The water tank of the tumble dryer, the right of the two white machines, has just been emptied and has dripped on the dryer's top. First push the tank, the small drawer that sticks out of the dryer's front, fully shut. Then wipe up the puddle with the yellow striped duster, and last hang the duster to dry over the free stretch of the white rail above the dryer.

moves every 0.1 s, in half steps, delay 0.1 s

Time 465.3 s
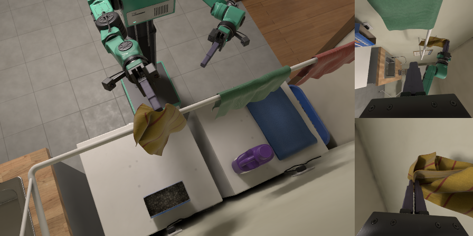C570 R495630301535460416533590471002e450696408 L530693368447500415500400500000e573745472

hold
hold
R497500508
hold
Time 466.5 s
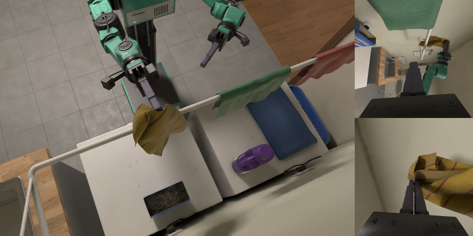C570 R495630301535460416532590470002e449697407 L530693368447500415500400500000e573745472

hold
hold
hold
hold
hold
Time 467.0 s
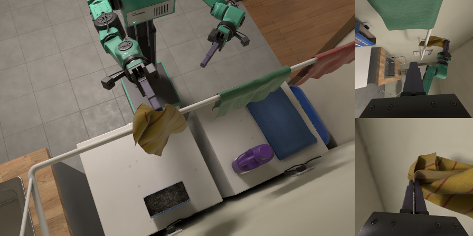C570 R495630301535460416532590470002e449697407 L530693368447500415500400500000e573745472

hold
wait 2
R496516500500502506500
R493534493499504510500
R491542489499504512500
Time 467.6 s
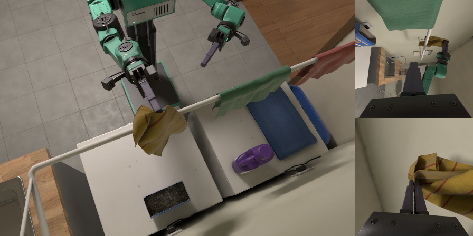C570 R495634300535461415528591469002e446698406 L530693369447500415500400500000e573745472

R491542487501502510500
R489540489503502510500
R487538491503504510500
R485540493503504512500
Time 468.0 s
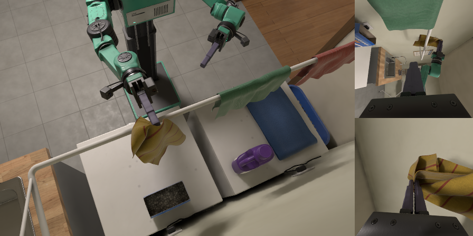C570 R493643296536465414520593470002e440702403 L530693368447500415500400500000e573745472

R483538493503502512500
R481536494503502510500
R480536496505502508500
R478534502506500505500
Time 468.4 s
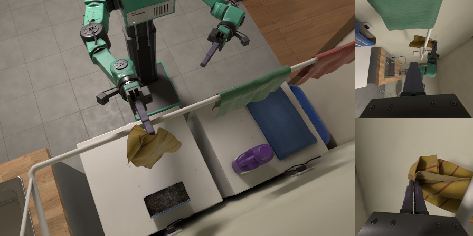C570 R490651294537470412513595472002e433705401 L530693368447500415500400500000e573745472

R478532506506500505500e458496501
R479528510508500505500e460490505
R477524514508500505500
R479524518508500503500
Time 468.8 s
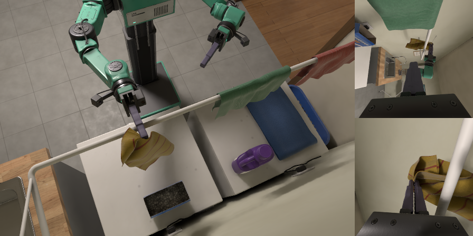C570 R485658295538476411509597478002e422704402 L530693368447500415500400500000e573745472

R480520522508500503500
R482514524
R484510527502500502500
R486504529502500502500
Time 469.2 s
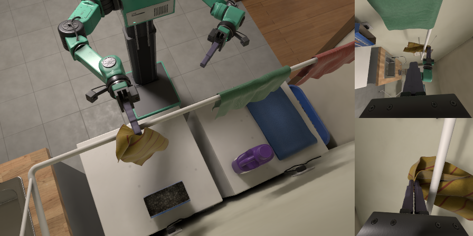C570 R481662299538480410508598482002e413704404 L530693368447500415500400500000e573745472

R486502529
R487504531502500502500
R487504531
R486506529
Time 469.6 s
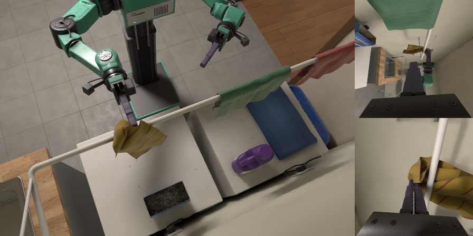C570 R478663305538482409507598483002e406704407 L530693368447500415500400500000e573745472

R486508527
R488510525498500498500
R490512523496500496500
R494516519492500497500
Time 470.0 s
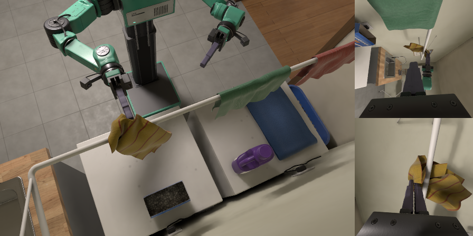C570 R476666310538480410508598482002e401706408 L530693368447500415500400500000e573745472

R495516516490500497500
R495518514490500497500
R495520514490500497500
R495518514490500495500
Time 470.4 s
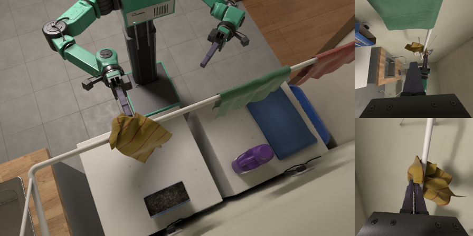C570 R474671312537472411510596474002e398712409 L530693368447500415500400500000e573745472

R497518514488498495500
R495520512488500495500
R495518512490500497500
R499510510
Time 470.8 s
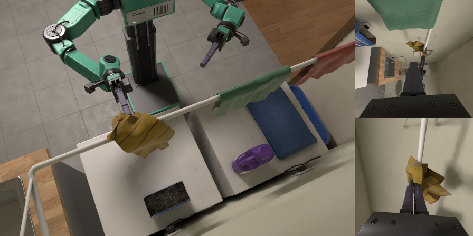C570 R474675315536464414514593467002e397717409 L530693368447500415500400500000e573745472

hold
hold
hold
hold
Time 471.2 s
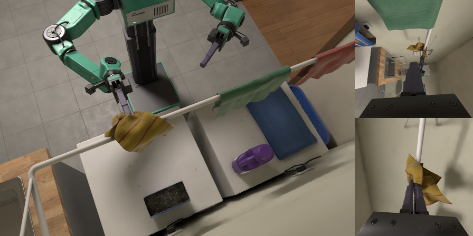C570 R474676315536463414514593466002e396718409 L530693368447500415500400500000e573745472

R500496502
hold
hold
hold
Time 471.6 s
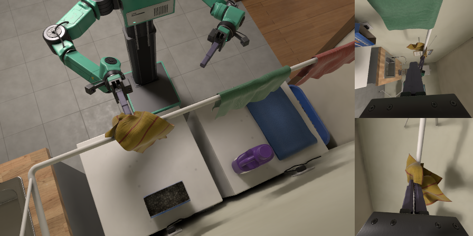C570 R474675315536463414514593466002e396718409 L530693368447500415500400500000e573745472

hold
hold
hold
hold
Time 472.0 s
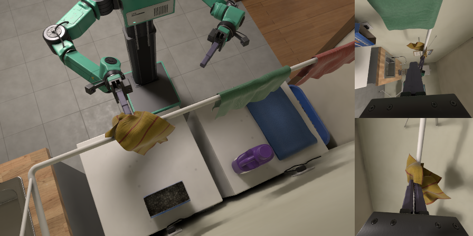C570 R474675315536463414514593466002e396718409 L530693368447500415500400500000e573745472

hold
hold
hold
hold
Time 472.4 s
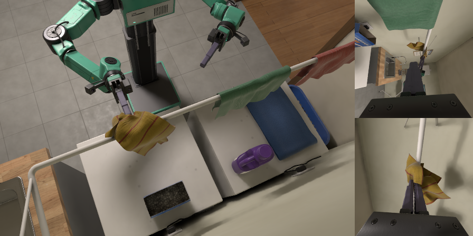C570 R474675315536463414514593466002e396718409 L530693368447500415500400500000e573745472

hold
hold
hold
hold
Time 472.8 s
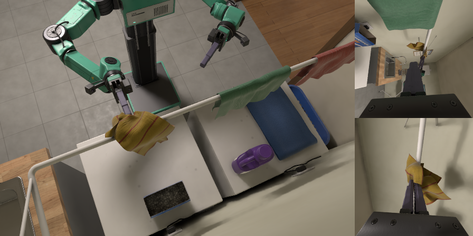C570 R474675315536463414514593466002e396718409 L530693368447500415500400500000e573745472

hold
hold
hold
hold
